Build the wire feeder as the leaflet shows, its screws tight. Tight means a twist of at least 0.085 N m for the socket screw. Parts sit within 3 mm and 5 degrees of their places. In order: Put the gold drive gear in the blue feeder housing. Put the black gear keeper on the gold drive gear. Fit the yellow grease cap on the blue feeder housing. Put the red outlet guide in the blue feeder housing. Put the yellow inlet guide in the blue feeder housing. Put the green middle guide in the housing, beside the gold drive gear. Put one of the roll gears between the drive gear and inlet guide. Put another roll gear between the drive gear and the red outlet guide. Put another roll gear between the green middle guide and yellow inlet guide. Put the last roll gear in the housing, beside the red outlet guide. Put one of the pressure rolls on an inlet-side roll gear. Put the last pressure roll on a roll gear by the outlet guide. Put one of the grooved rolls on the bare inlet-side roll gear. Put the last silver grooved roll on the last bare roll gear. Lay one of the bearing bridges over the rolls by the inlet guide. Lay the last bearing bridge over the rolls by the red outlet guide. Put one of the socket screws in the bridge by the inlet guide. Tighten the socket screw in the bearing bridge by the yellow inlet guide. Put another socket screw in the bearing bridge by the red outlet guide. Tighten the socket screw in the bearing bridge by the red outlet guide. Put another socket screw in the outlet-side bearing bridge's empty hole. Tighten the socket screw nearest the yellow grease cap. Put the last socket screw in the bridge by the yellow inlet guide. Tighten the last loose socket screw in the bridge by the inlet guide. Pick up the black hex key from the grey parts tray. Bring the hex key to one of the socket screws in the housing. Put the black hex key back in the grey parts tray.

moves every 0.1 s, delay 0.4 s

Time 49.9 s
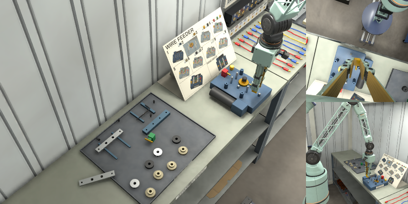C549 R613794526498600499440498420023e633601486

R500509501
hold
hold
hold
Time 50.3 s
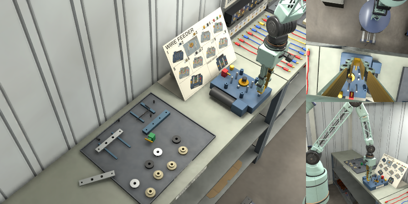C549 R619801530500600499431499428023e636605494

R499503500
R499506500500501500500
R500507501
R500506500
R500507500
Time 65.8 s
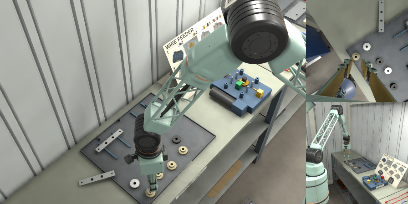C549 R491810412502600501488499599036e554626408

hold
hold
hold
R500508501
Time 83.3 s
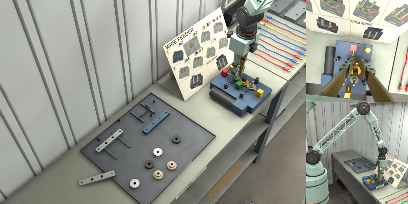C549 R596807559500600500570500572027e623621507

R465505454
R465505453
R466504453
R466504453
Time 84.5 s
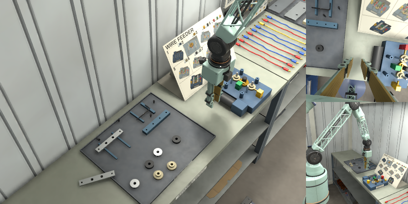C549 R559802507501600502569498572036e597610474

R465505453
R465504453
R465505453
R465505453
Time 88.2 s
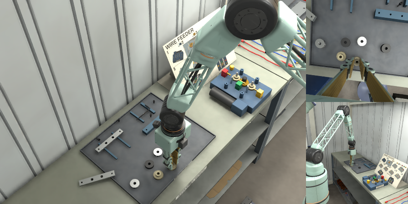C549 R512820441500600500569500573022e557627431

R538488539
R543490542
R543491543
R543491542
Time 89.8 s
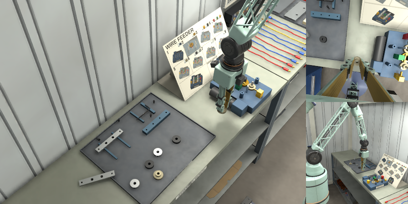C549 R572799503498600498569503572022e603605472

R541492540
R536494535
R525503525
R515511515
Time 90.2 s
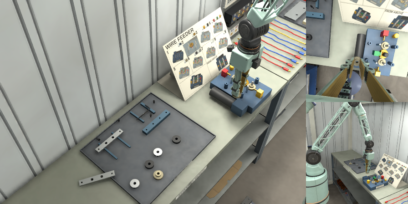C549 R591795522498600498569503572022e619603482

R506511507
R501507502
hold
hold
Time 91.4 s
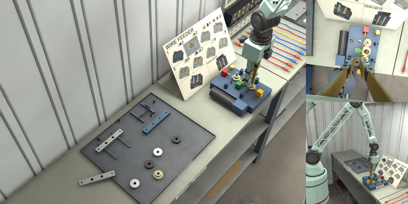C549 R605798536500600500569500572022e629606492

R500519500
R500517500
R500512500
R500508500
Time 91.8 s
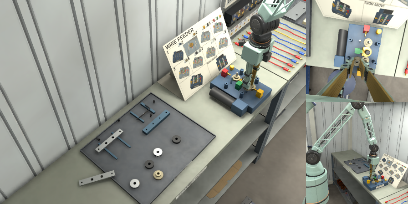C549 R605803536500600500569500572022e627609495

hold
hold
R500500500500500500510
R500500500500500500504
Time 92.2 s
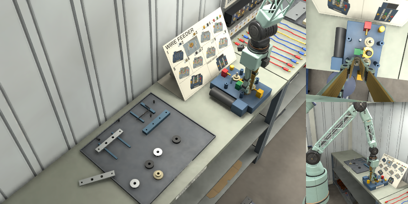C549 R605810536500600500570500572022e624614500

hold
hold
R500501500
hold
hold
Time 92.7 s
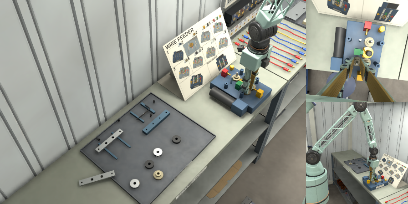C549 R605810536500600500570500572025e624614501

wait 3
R500489500
R498478498500500500510
R490472490
R479476480
R468486469
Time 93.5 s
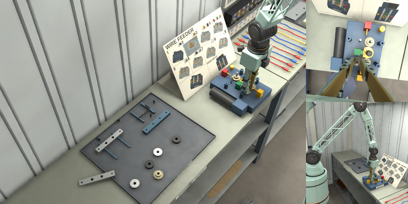C549 R605810536500600500570500572027e624615501

R461498462499499500500
R457505459
R456505459
R456504458
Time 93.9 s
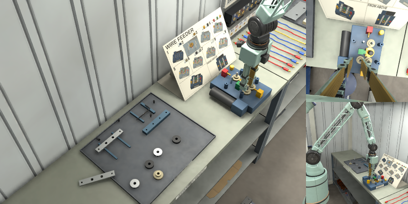C549 R600800532500600501570500572036e625607491

R457505459
R457505458
R457505458
R457505458
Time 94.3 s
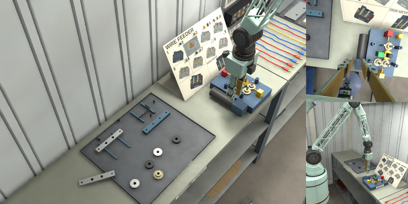C549 R583800514501600501569499572036e611606480

R457505459
R456504459
R456504458
R457505458
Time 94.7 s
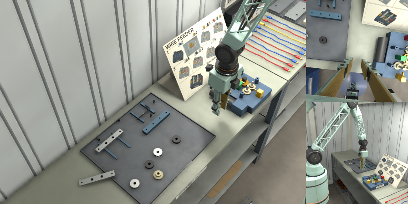C549 R564801496501600502569498572036e597607467

R457505458
R456505458
R456505458
R456505459
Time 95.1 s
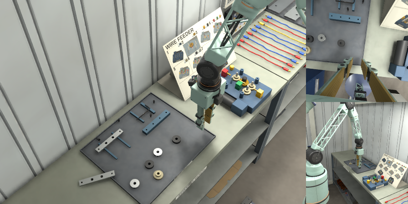C549 R545803478501600502569498572036e584610454

R456504459498499502500
R456504459
R457505459
R461506462
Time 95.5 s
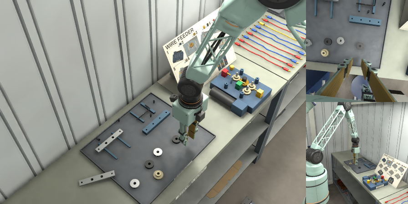C549 R527805459501600501569498572036e573614440

R466506468
R477511479
R488516489
R495514496
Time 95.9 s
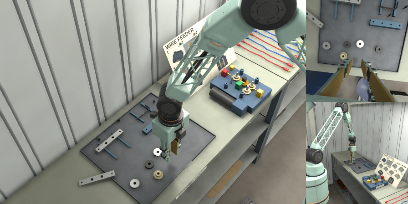C549 R508807441501600501569498573036e563619427

R498509499
hold
hold
R500500500
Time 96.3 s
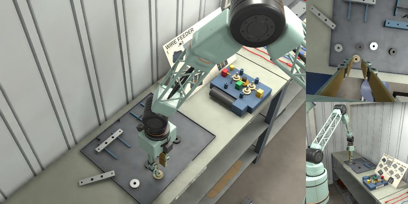C549 R498811431501600501569499573036e557625421

R500500500500500500500
hold
hold
R500508500
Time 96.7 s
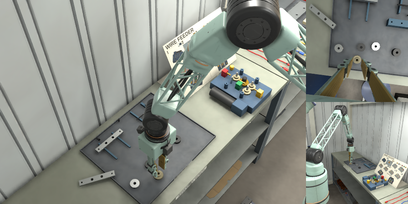C549 R498813430500600500569500573036e556626421

R500515500
R500516500
R501511500
R500506500
R500504500
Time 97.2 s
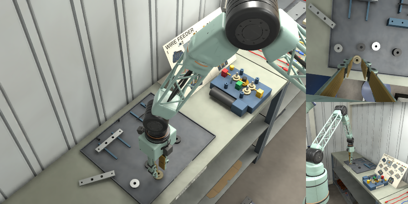C549 R498815430500600500569500573036e555627421

R500501500
hold
R500500500500500500464
hold
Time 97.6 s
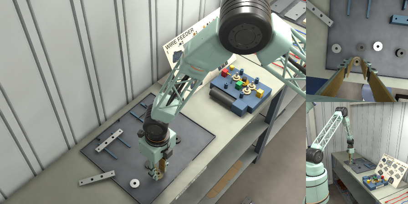C549 R498820430500600500569500573036e552630422

hold
hold
hold
hold
hold
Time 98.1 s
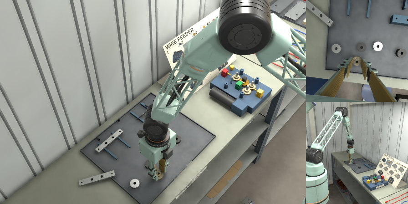C549 R498820430500600500569500573032e552631422

hold
R500489501
R503479504
R513477516
R524484531
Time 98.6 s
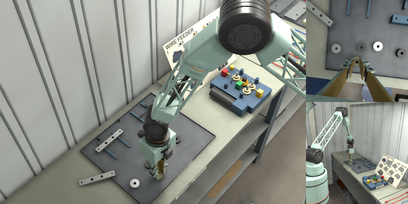C549 R498820430500600500569500573022e552631422

R532489541
R535491545
R535492546
R536492546
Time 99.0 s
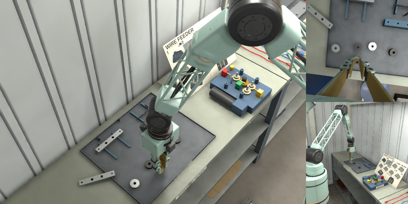C549 R501812435499600500569500573022e557625423

R536493546
R536493546
R536492545
R536492545
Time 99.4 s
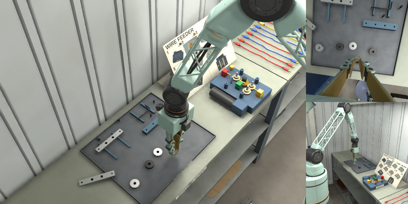C549 R516808455498600499569502573022e566619438

R535492546
R536493546
R536493546
R536493546
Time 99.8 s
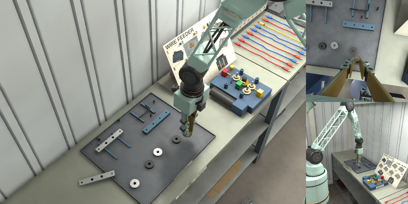C549 R532805476498600499569502573022e577614452

R535493546
R535493546502501498500
R536492546
R536492546
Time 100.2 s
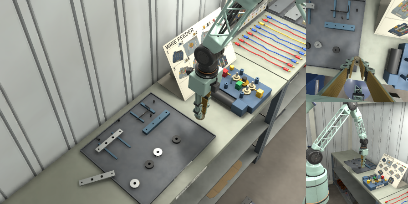C549 R547801496499600498569502573022e589611465

R536493547
R536493547
R536493547
R535493546
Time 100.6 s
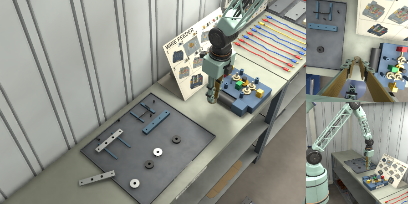C549 R562798516499600499569502572022e601610476

R532494543
R529496537
R520503526
R511510515
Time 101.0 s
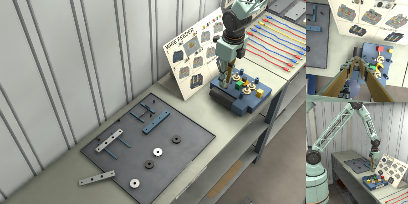C549 R578795537499600499569502572022e613609487

R504511507
R501508502
hold
hold
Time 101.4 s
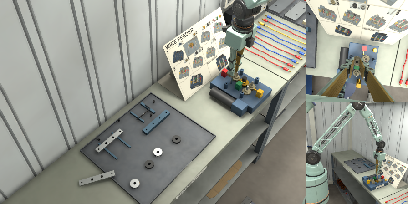C549 R588794551499600499569502572022e622611495

hold
hold
R500503500
R500506500
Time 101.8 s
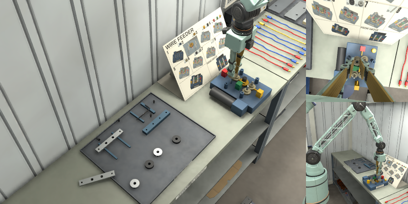C549 R589797552500600500569500572022e621613497

R500508500
R500508500
R500512500
R500517500
R500519500
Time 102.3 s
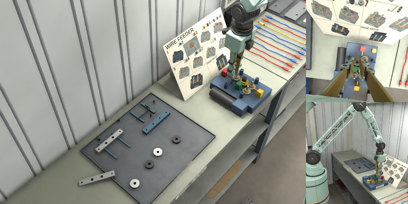C549 R589799552500600500569500572022e621614498

R500517500
R500512501
R500508500
R500503500501501501500
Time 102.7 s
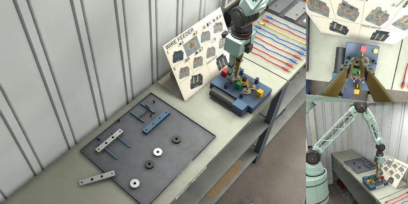C549 R589803552500600500569500572022e619617501

hold
R500500500500500500500
hold
R500500500499500500510
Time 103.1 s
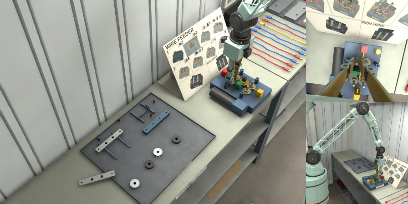C549 R589810552500600500569500572022e617621504

R500500500500500500504
hold
hold
hold
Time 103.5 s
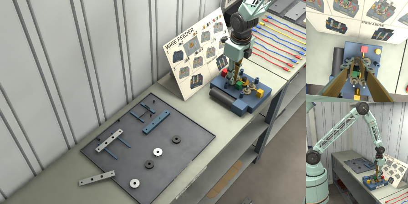C549 R589810552500600500570500572022e617621504

hold
hold
hold
R500490500
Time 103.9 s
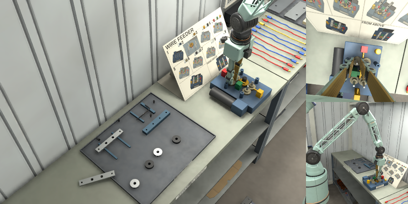C549 R589810552500600500570500572026e617621504

R499479499500500500525
R493471492500499500500
R484473484499498500500
R473485472499496500500
R465499463500495500500
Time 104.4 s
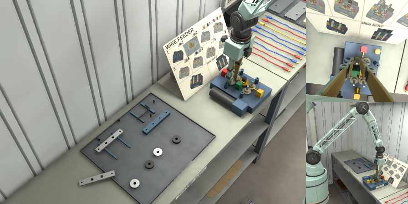C549 R589809552500600500570500572027e618620503

R461507458500494499500
R461507457499494500500
R461508458499494501500
R461508458498494501500
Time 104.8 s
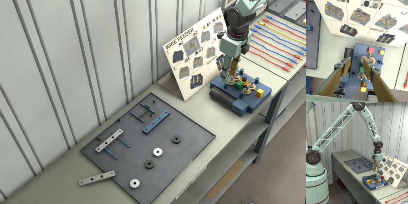C549 R580798543499600500566500575052e616612493

R461507458498494501500
R461507458499495501500
R461507458499495501500
R461507458498494501500
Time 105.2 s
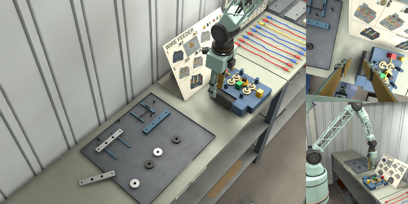C549 R563801524501600501559499580052e603613483

R461507459498494502500
R461508459498494502500
R461508458499494501500
R462508459499494501500
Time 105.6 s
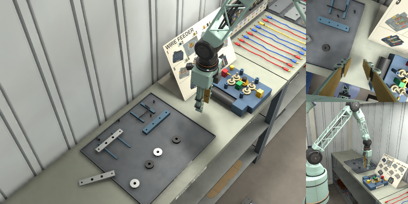C549 R547804505501600501553498585052e590614472

R466507463498495502500
R472507470498496502500
R481512480
R491516490
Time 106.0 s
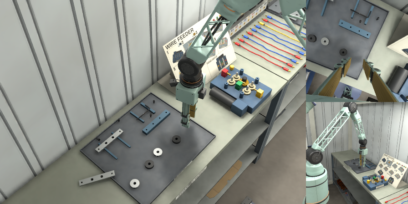C549 R530808486501600501545498589052e578618460

R497513498499499502500
R499507500
R500503501499500501500
hold
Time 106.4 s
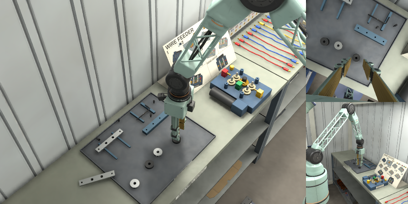C549 R520812475501600501540499592052e569622452

hold
hold
R501507500
R502514499
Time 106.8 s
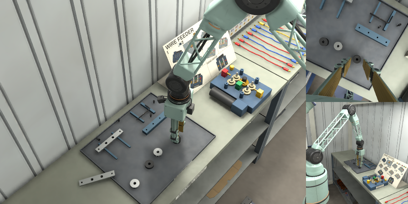C549 R519815474500600500540500592052e566625453

R501515500
R500510500
R500506500
R500504500
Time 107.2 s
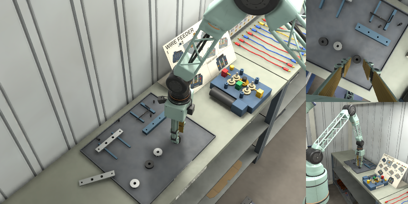C549 R519817474500600500540500592052e566625453

hold
hold
hold
R500500500500500500460
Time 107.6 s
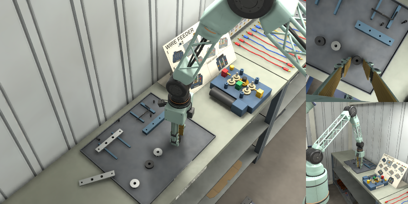C549 R520821474500600500540500592052e563629455

R500500500500500500460
R500500500500500500460
R500500500500500500460
R500500500500500500490
R500500500500500500490
R500500500500500500490
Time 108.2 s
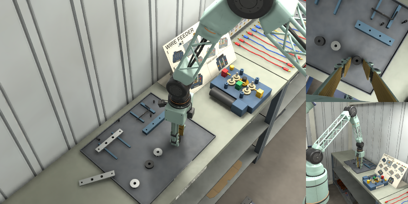C549 R520822474500600500540500592046e563629455

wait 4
R501489500
R505478503
R520475513500498500500
R535481524500495500500
